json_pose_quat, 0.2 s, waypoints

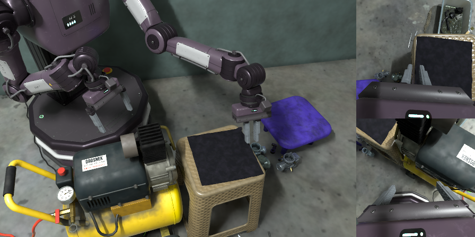R 345 -112 464, 34 0 -94, 0 -100 0, 110. L 718 119 406, 31 -26 -91, -64 -77 0, 19. Camera 936 -498 1187, -44 51 -74, 78 62 -3
{"right": {"position": [0.345, -0.112, 0.464], "rotation": [0.001, 0.985, 0.000, 0.171], "gripper": 0.110}, "left": {"position": [0.718, 0.119, 0.406], "rotation": [0.072, 0.920, -0.332, 0.194], "gripper": 0.019}}

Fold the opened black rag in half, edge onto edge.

{"left": {"position": [0.718, 0.119, 0.405], "rotation": [0.070, 0.921, -0.330, 0.194]}}
